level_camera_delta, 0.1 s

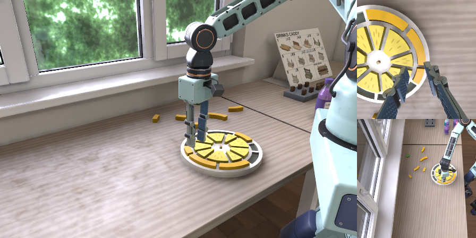R 51 381 700, -1 100 1, -69 0 -72, 34. Base. Camera 466, 0 42 91, 100 0 0

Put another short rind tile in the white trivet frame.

R481499541501515501500 B500500500
